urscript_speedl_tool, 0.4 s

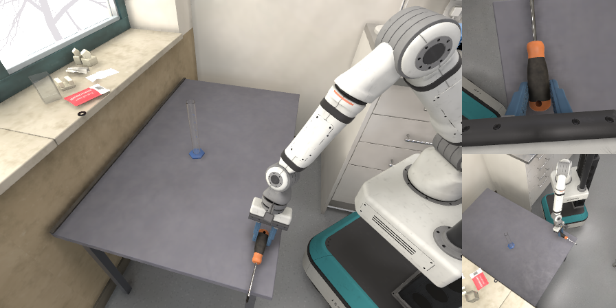R 96 690 360, -18 94 -29, -95 -9 30, 32. Camera 713, 0 69 72, 100 0 0

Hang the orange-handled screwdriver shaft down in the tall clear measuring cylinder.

speedl(in_tool([0.021, 0.015, -0.079, -0.01, -0.05, -0.08]), a=5)
rq_move(253)
